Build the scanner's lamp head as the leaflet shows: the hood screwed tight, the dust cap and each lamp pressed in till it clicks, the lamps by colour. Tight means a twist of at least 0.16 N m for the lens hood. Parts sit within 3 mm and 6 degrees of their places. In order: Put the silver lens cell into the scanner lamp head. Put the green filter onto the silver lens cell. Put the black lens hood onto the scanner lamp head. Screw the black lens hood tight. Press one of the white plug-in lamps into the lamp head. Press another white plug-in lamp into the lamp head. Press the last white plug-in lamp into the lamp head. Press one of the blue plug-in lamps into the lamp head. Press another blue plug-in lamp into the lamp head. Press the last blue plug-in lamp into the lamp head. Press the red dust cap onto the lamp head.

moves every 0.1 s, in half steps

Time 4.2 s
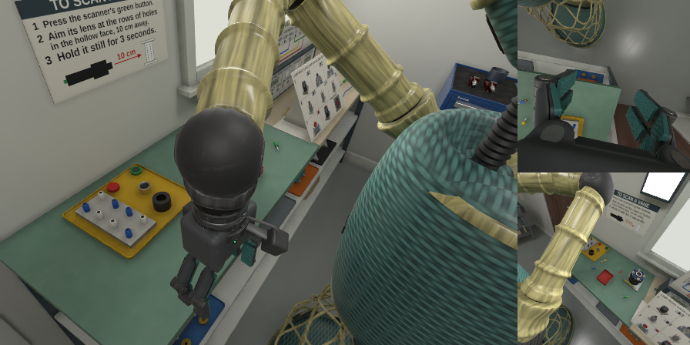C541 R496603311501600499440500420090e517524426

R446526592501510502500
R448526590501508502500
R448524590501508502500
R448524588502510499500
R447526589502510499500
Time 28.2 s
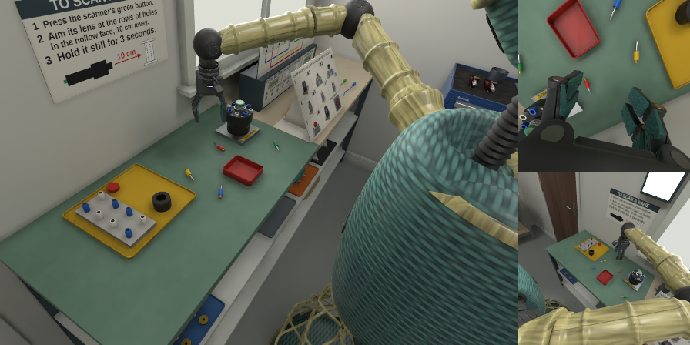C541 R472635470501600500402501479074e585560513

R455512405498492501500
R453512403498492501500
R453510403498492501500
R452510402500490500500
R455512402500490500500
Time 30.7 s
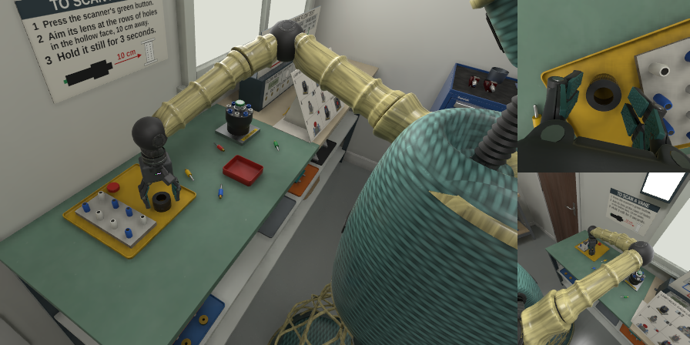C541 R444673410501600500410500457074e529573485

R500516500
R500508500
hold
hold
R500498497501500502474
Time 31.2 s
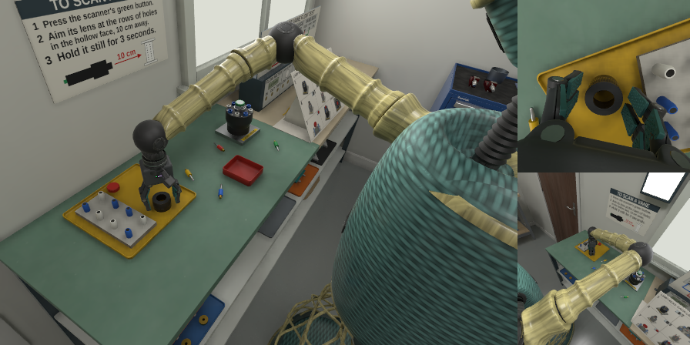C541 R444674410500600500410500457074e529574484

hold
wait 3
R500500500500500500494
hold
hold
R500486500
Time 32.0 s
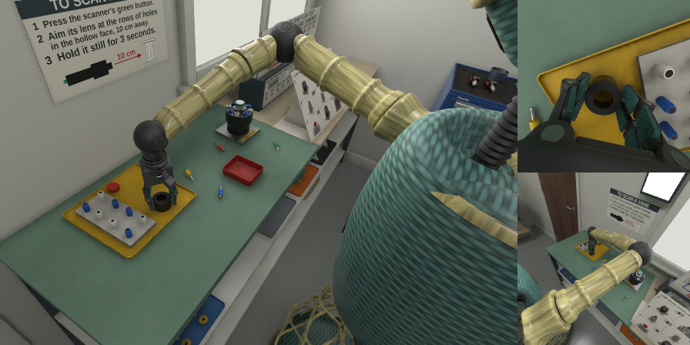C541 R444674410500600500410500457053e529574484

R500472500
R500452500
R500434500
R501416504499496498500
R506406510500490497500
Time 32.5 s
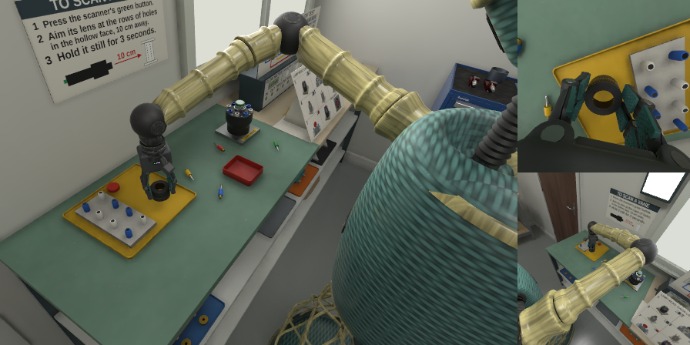C541 R444660411500600500410500456053e532567485

R516406531502486499500
R526418554500484500500
R537440576499484498500
R542460590499482498500
R544476593500482500500e577506555
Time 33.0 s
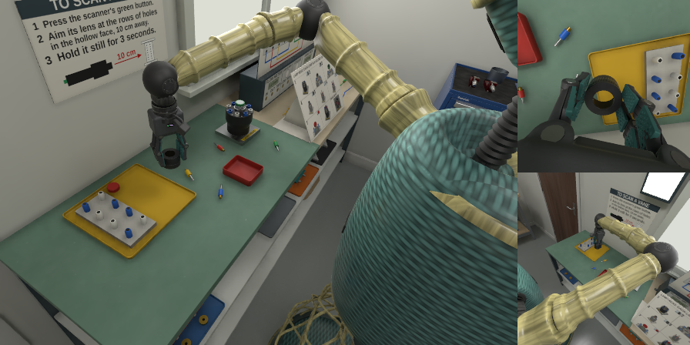C541 R452640427500600500418500443053e548559495

R545480595502484499500e579510554
R548482598502484499500
R546482599502482499500
R548482598502482499500
R547482597502482499500
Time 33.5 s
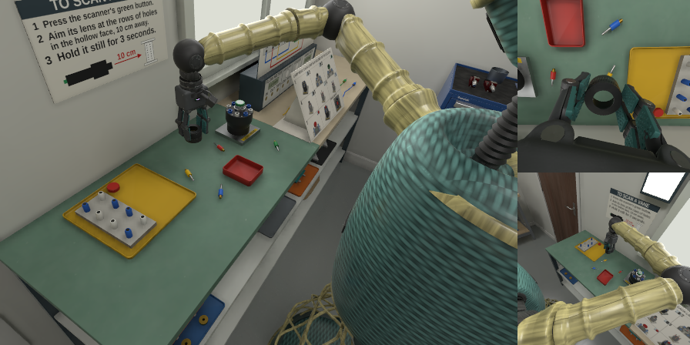C541 R464635454500600500429500430053e570561509

R545482595499482498500
R547482597499484498500
R547482597502484499500
R545480595502482499500
R545480595502482499500e569520520
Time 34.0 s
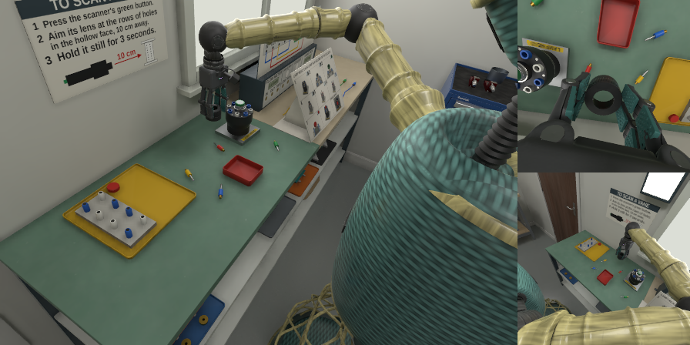C541 R477630480500600499441500419053e592564516

R547482597502484499500
R547482597500484500500
R545480595500482500500
R545482595502482499500
R544486593502482499500
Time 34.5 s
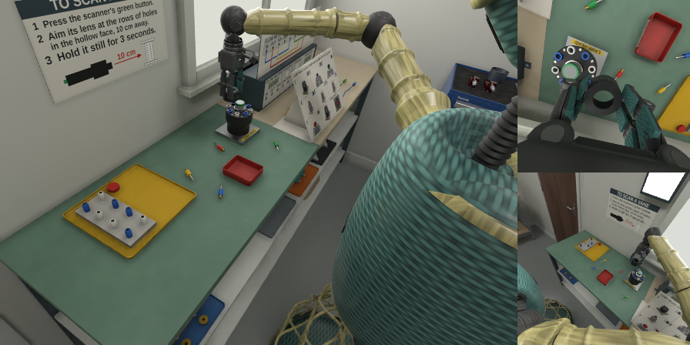C541 R490626507500600499456499410053e610568520

R539508582503484500500
R533532564503484500500
R518546537502486499500
R505546512500490500500
R499536498500494500500
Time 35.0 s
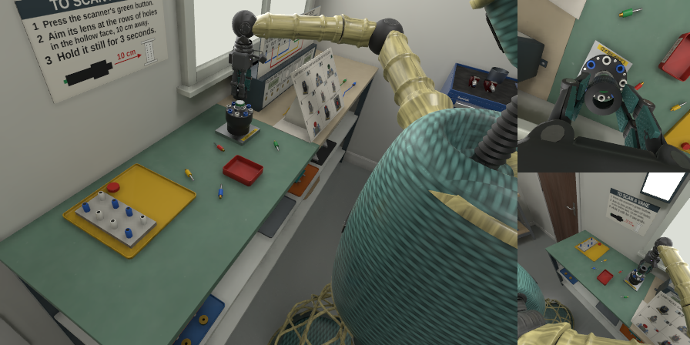C541 R497634522500600500468500405053e617573522

R500522497
hold
hold
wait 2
R497500497
R499502496
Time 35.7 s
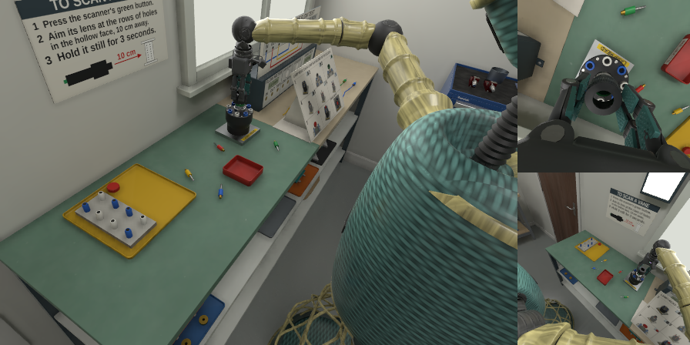C541 R497637522500600500469500405053e617574522

R500504497
R502504499
R503506500
R502508499
R502508499
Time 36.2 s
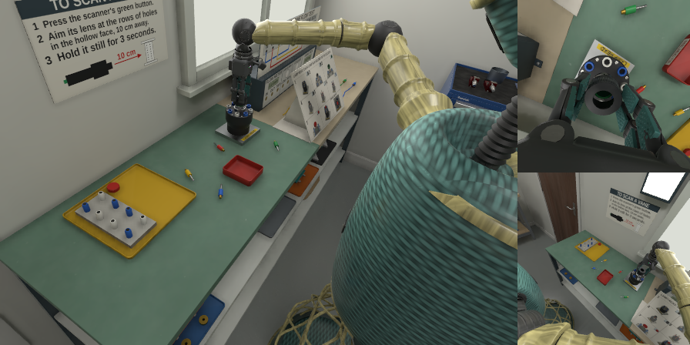C541 R497639522500600500469500405053e617575522

R500508497
R500508497
R499508498
R500508500
R500508500e501510502
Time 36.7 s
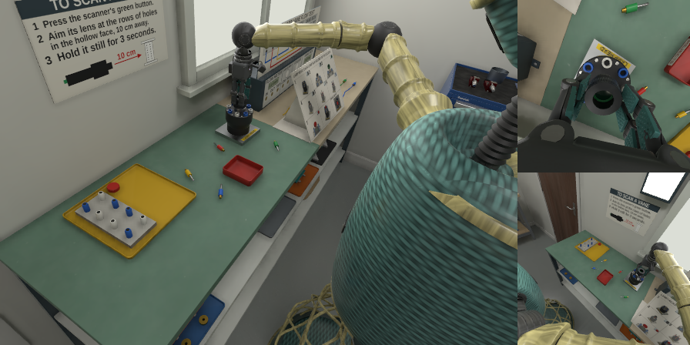C541 R497642522500600500469500405053e617576522

R499506498
R500508497
R500508497
R499510498
R499508498
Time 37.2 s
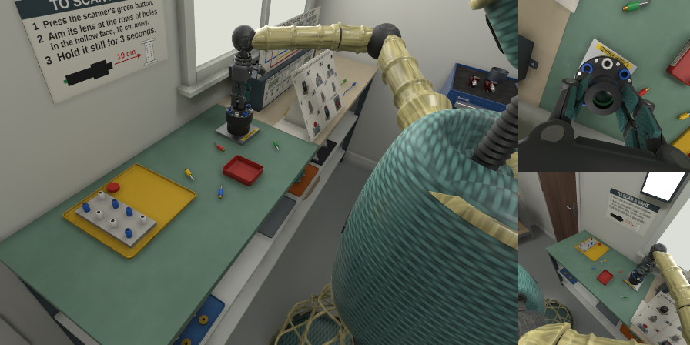C541 R497644522500600500469500405053e617577522

R500508497
R500508497
hold
R499504498500500500500
R497504497
hold
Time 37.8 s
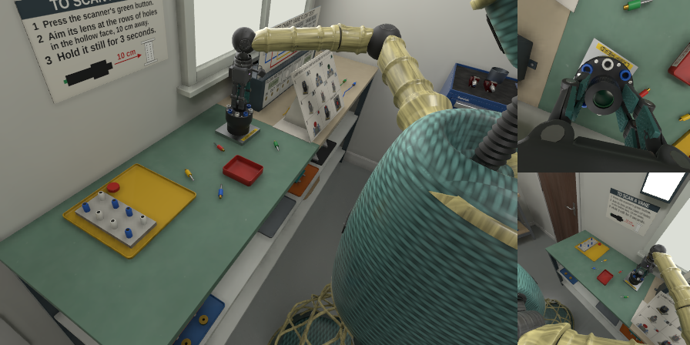C541 R497645522500600500469500405053e617577522

R497504497500506500500
R497504497500534500500
R497504497500566500500
R497504497500588500500
R497504497500598500500
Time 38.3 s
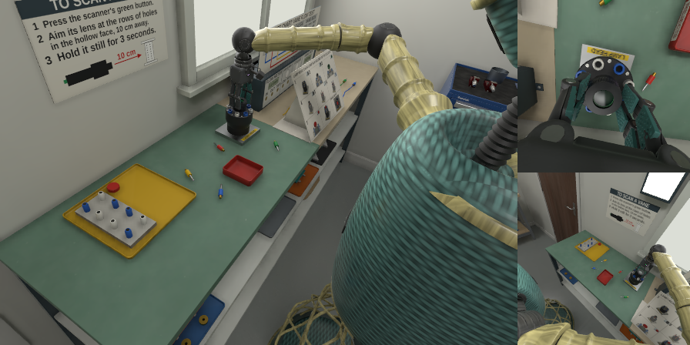C541 R497645522500600500432500427053e617576522

R499504498500600500500e497498500
R500504500502600499500
R500504500502600499500
R500504500500602500500e500500500
R500504500500602500500
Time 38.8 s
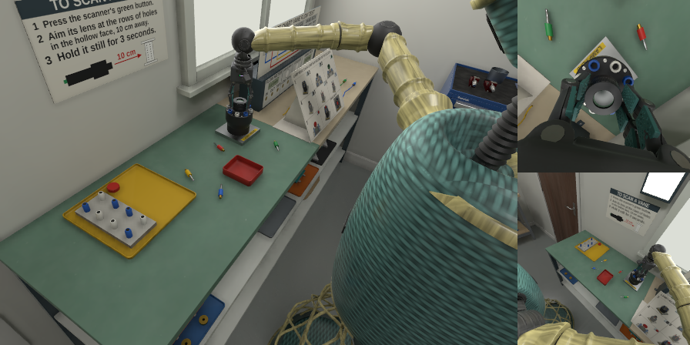C541 R497645521500600500401500512053e617575522

R503504500500602500500
R503502500502602499500
R503502500502602499500
R504502499500600500500e503500500
R504502499500600500500
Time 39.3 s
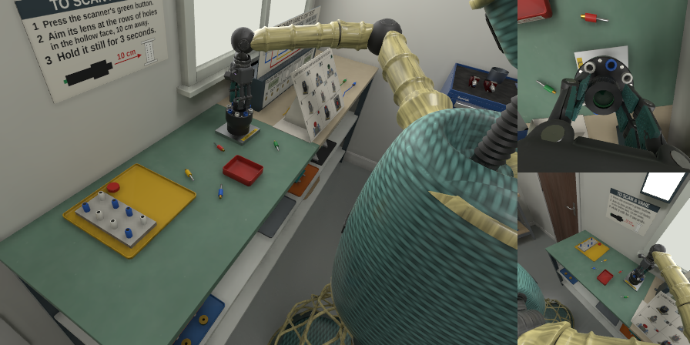C541 R496645522500600500444500583053e616574522

R504502499500602500500
R506502498502602499500
R506502498500600497500
R506502498499602498500e500500500
R507502496499602498500
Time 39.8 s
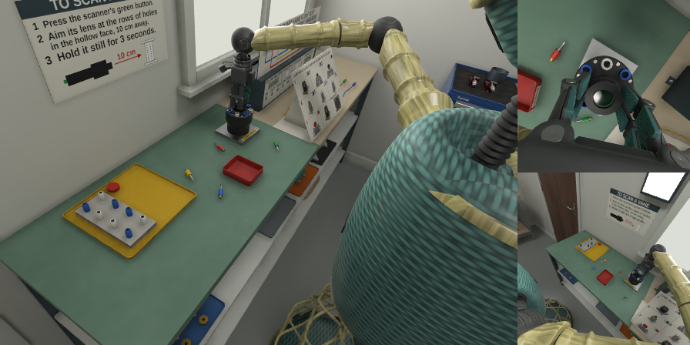C541 R496645522499600500543500590053e616572521

R506502495499602498500
R506502495500602497500
R505502496500600497500
R503502495499600498500
R503502495499598498500e497500500
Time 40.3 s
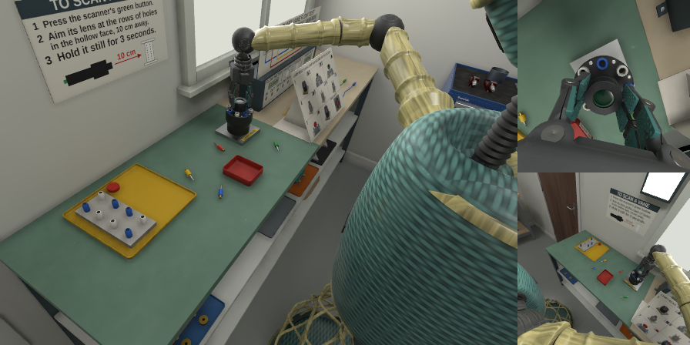C541 R497646522499600500598501518053e616569521

R502502493499588498500
R502502493499570498500
R502502493499540498500
R501502494499514498500
hold
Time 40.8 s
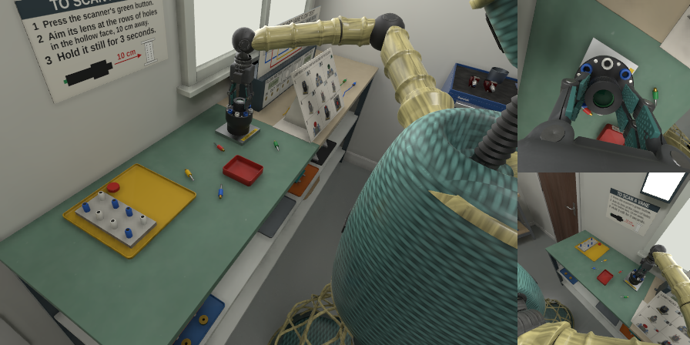C541 R497646522499600500594501467053e616569521

hold
R500498497500500500500
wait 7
R500498497500500500510
hold
hold
hold
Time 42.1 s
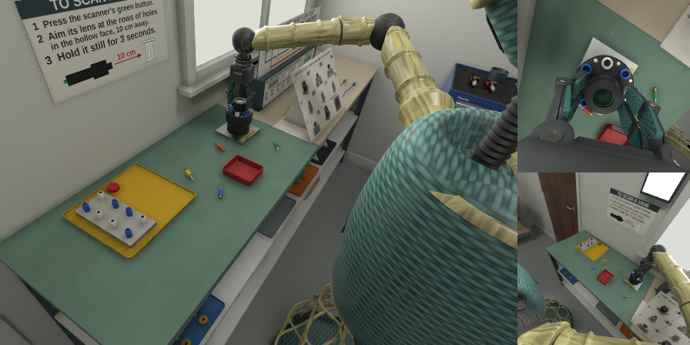C541 R497645522499600500594501467063e616569521

R500500500500492500500
R500502497499464498500
R501502494500434497500
R499500496500414500500
R499500498500404500500
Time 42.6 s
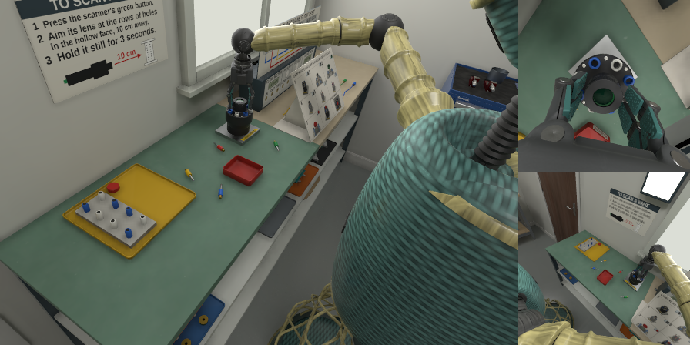C541 R497646521500600500599500510063e616569521

R500500500500398500500
R499498498500398500500e503514503
R500498497500400500500
R502500499500400500500
R500498500498400501500
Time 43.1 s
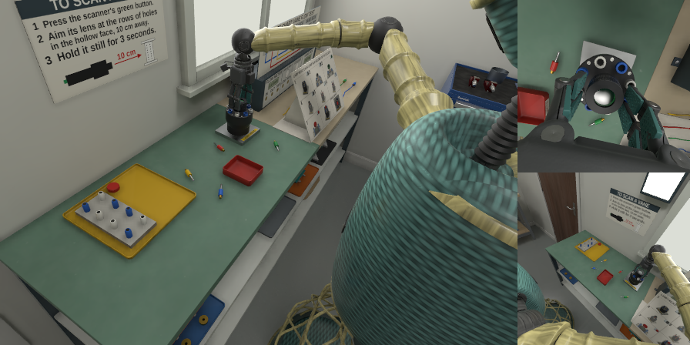C541 R497646522500600500549500587063e616572521

R499498498499400498500
R500498497500398500500
R499500498500398500500e503514503
R502500499500400500500
R500500500499400498500
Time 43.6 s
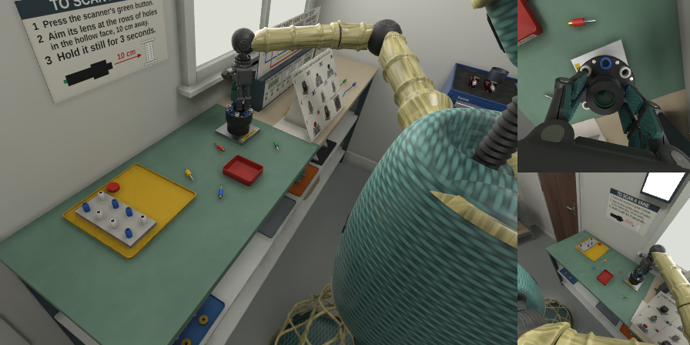C541 R497646522500600500457500590063e616574522

R499498498500400500500
R500498497500400500500
R502498499500400500500
R500500500500400500500
R499500498499398498500e501510502
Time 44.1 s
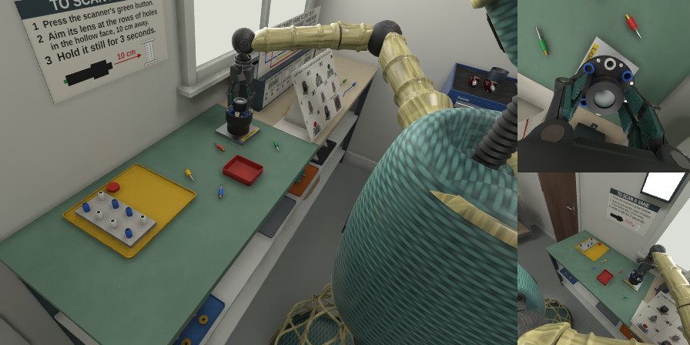C541 R497646522500600500401500517063e617575522

R499500498499398498500
R499498498500400500500
R500498497500400500500
R500498497500404500500
R499500498500418500500
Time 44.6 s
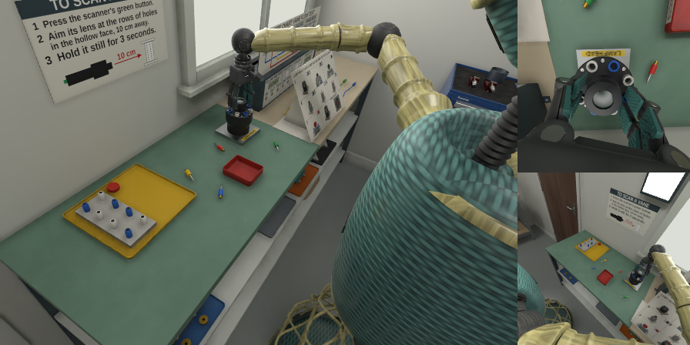C541 R497646522500600500429500430063e617576522

R500500500500436500500e501510502
R500498500500464500500
hold
R500498497
R500500497500500500485
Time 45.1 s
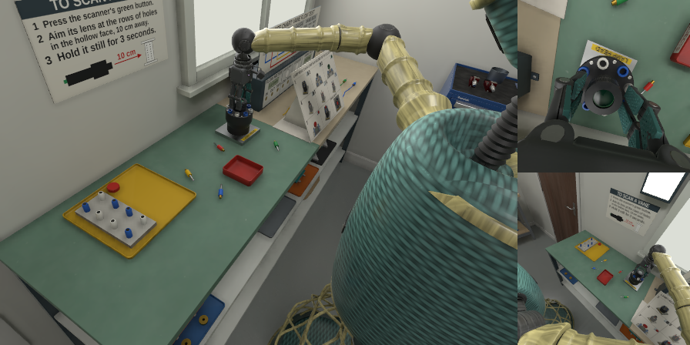C541 R497646522500600500453500412063e617578522

hold
hold
hold
R499500498500508500500
R499500498500538500494
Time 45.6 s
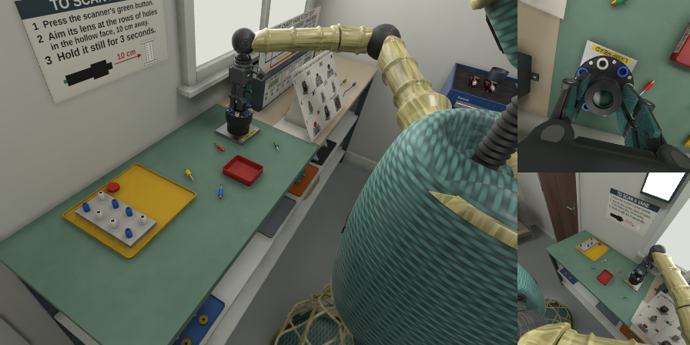C541 R497646522500600500453500412053e617577522

R500500497500570500500
R500500497500590500500
R500500497500598500500
R500500497500600500500
R500500497500600500500e500500500
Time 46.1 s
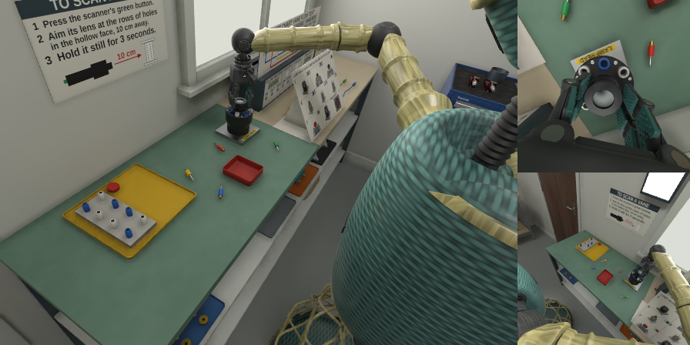C541 R497646522500600500403500476052e617575522

R502498499500600500500
R502498499502600499500
R502498499502600499500
R502498499500598500500
R503498497500600500500e503500500
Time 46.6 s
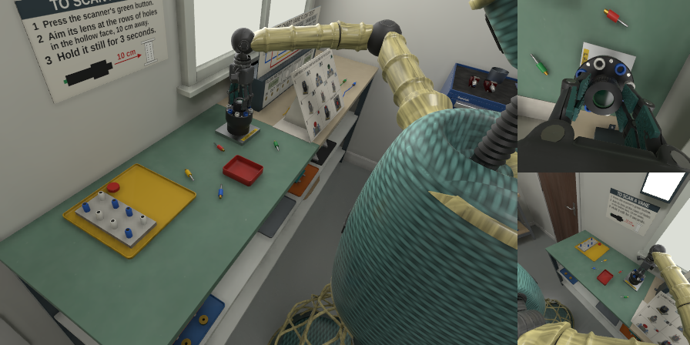C541 R496646522500600500423500564052e616574522

R503498497502600499500
R503498497502600499500
R503498497500600500500
R503498497500600500500
R505498496502600499500
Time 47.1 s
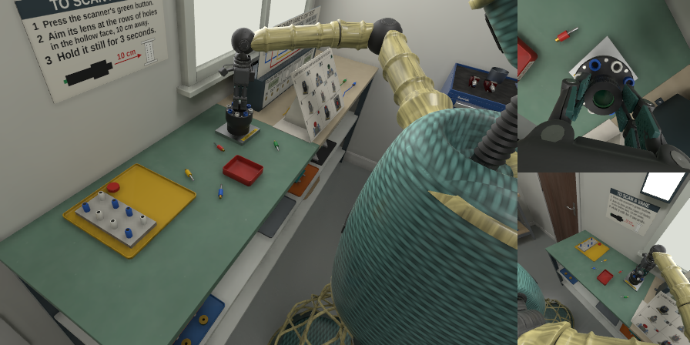C541 R496646522499600500508501600052e616572521

R505498496502600499500e500498500
R503498495502600499500
R503498495502600499500
R503498495500600500500
R503498495499600498500
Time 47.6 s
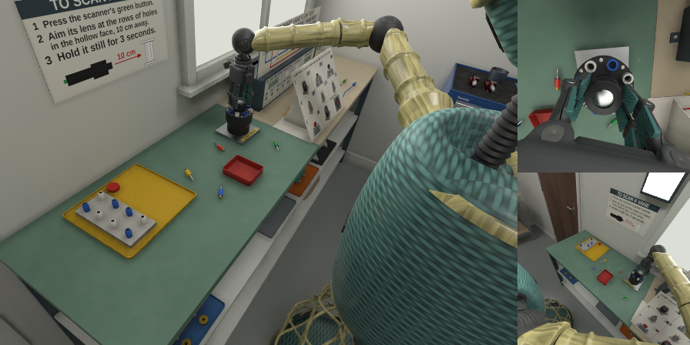C541 R496646522499600500580501559052e616571521

R503498495499600498500
R502498496499600498500e499496498
R501498494500596500500
R501498494500584500500
R501498494500566500500
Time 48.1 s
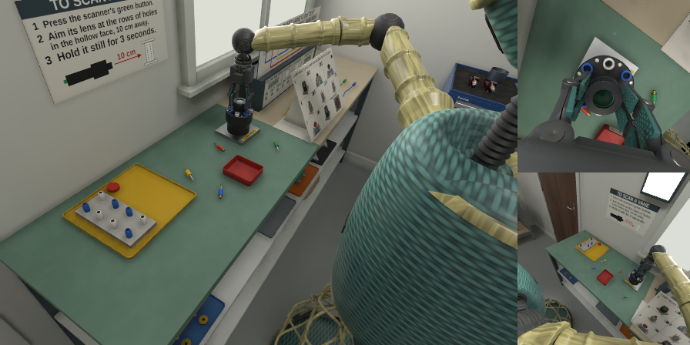C541 R497646522499600500594501465052e616569521

R502498496500536500500
hold
hold
R500498497500500500500
hold
hold
hold
R500498497500500500500
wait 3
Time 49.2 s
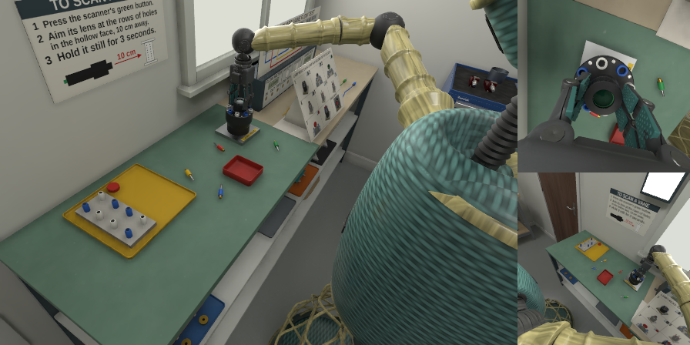C541 R497646522499600500587501450052e616568520

R500498497500500500511
hold
hold
hold
R500500500500498500500
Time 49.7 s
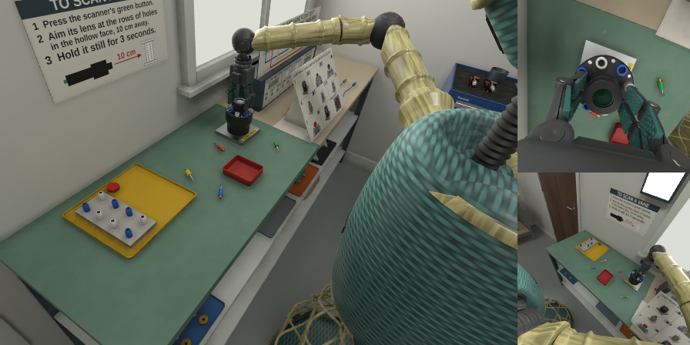C541 R497646522499600500587501450063e616568520

R499498498500474500500
R500498497500440500500
R500498497499416498500
R500500497499406498500
R497500497500402500500
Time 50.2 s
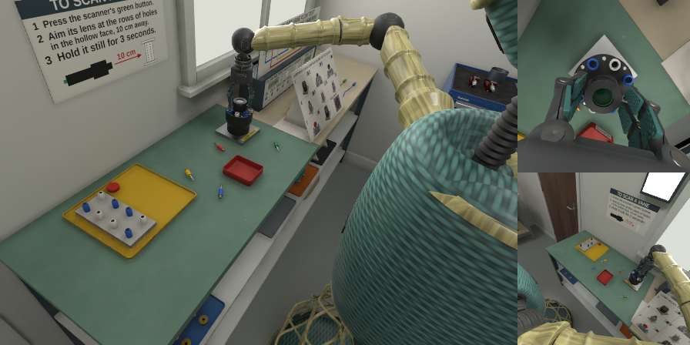C541 R497646522500600500600500505063e616569521

R500500497500400500500e503514503
R502498499500400500500
R500498500500400500500
R499498498500400500500
R500500497500400500500
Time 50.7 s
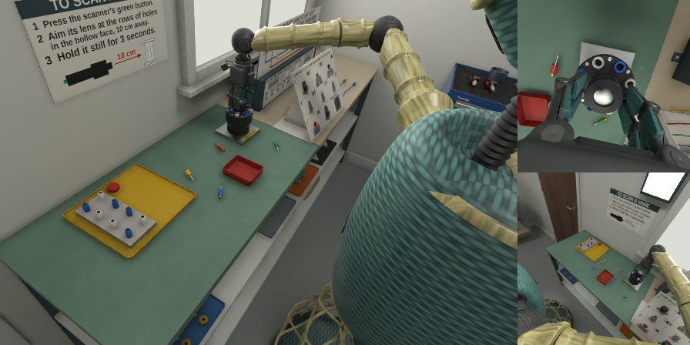C541 R497646522500600500554500584063e616571521

R500500497500400500500
R500500500498400501500e503512503
R500498500499400498500
R500498500500402500500
R497498497500400500500
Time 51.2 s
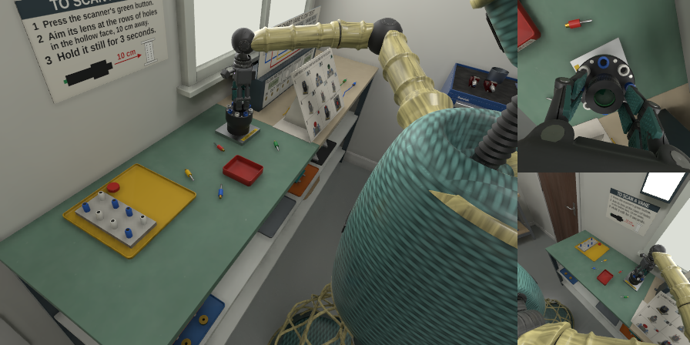C541 R497646522500600500463500593063e616573522

R500500497500400500500e501510502
R502500499500400500500
R500500500499400498500
R499496498499400498500
R499498498500402500500e501508502
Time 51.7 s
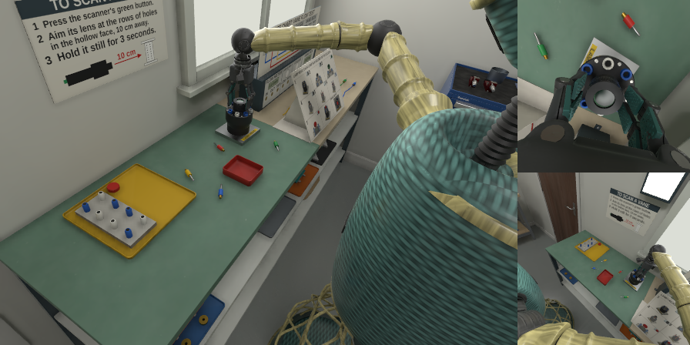C541 R497646522500600500403500524063e616574522

R502498499500400500500
R502500499500400500500
R499500498500400500500
R497500497500400500500e498508501
R499498498500410500500
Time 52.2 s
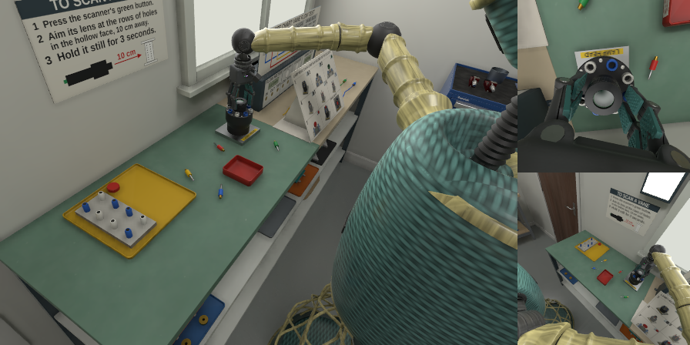C541 R497646522500600500424500435063e617576522

R500498500500426500500
R500500497500452500500
R500500497
R499498498500496500500
R499498498500500500485
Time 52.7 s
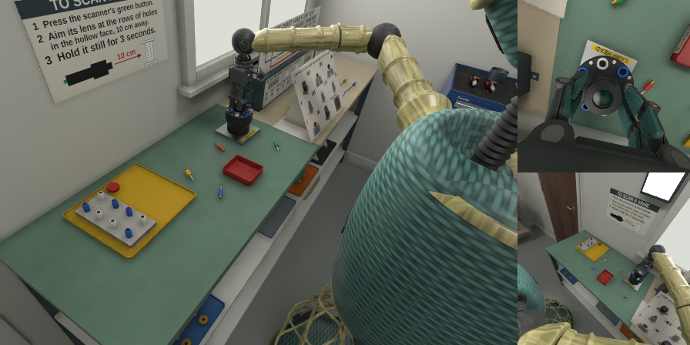C541 R497646522500600500453500412063e617577522

hold
hold
hold
hold
R500500497500526500494
R500500497500560500500
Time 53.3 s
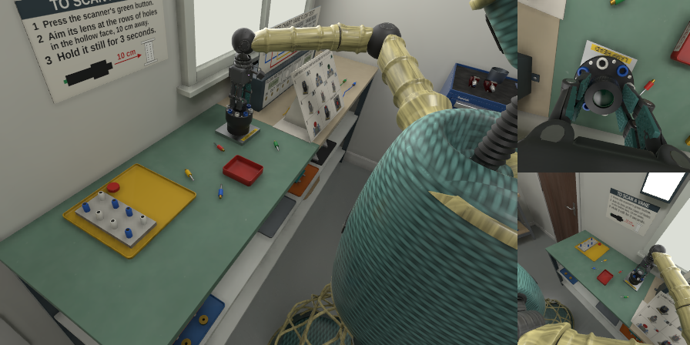C541 R497646522500600500451500413052e617576522

R500500497500582500500e500500500
R500500497500594500500
R500500497500600500500
R500500497500600500500
R500500497500600500500e500500500
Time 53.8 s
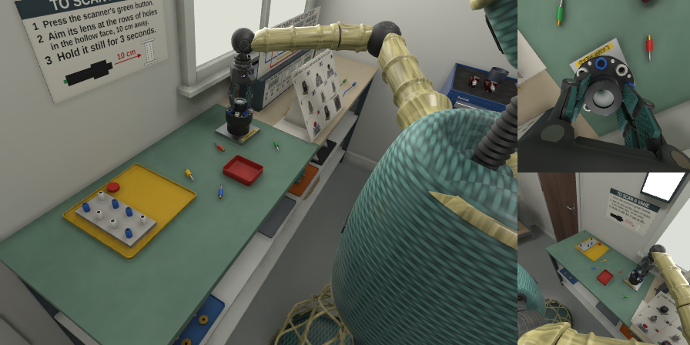C541 R497646522500600500401500486052e616575522

R500500497500600500500
R502500499500600500500
R503500497500602500500
R503498497502602499500
R503498497502600499500
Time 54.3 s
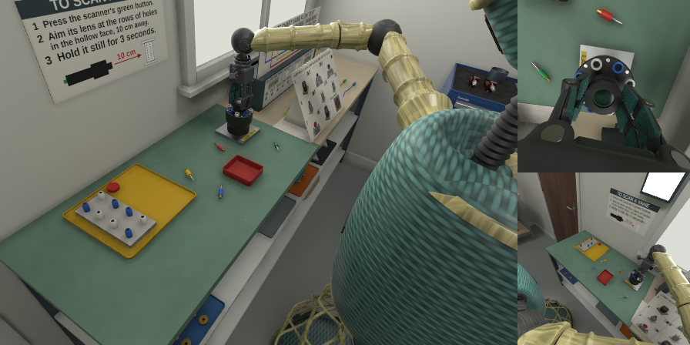C541 R496646522500600500431500572052e616574522

R502498496500600500500e503500500
R502498496500600500500
R503498497502602499500
R502498496502602499500
R502498496502600499500
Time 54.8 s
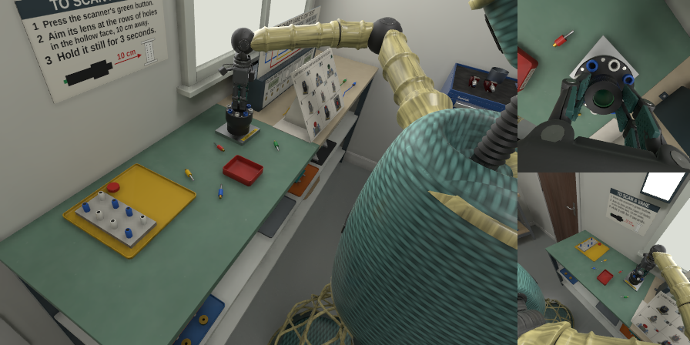C541 R496646522500600499518501598052e616572521

R503498495502600499500
R503498495502602499500e500500500
R503498495502600499500
R502498496502600499500
R502498496502600499500
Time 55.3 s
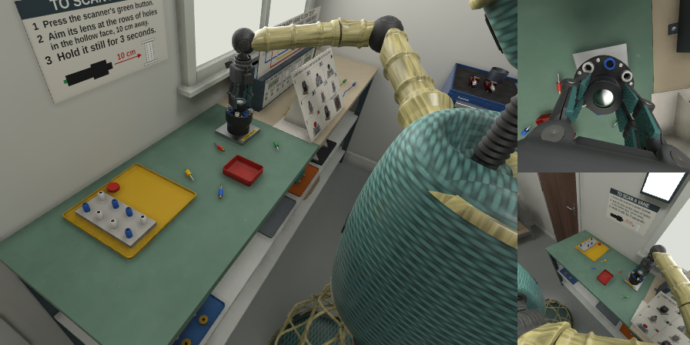C541 R497646522499600500591501542052e616570521

R502498496502602499500
R502498496500600497500
R502498496499590498500
R501498494499576498500e500500500
R501498494499548498500
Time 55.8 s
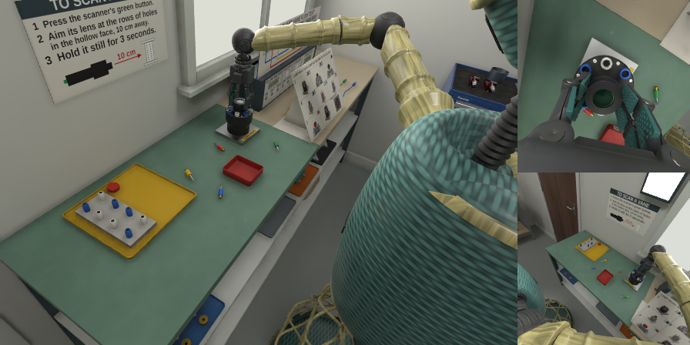C541 R497646522499600500594501465052e616568521

R502498496499520498500
hold
hold
R500498497500500500500
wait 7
R500498497500500500510
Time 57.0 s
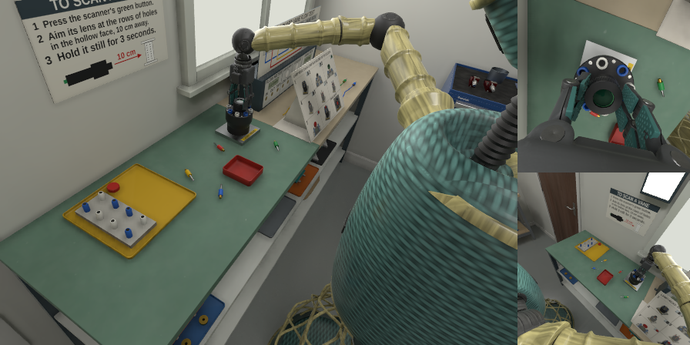C541 R497646522499600500587501451052e616568521

hold
hold
hold
R500500500500498500500
R499500498499472498500
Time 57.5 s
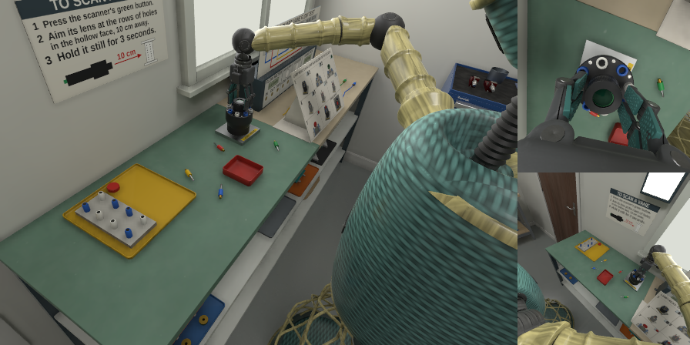C541 R497646522499600500588500453062e616568521

R500498497499438498500
R500498497500416500500
R500498497500406500500
R500500497500400500500
R499500498500400500500e503514503
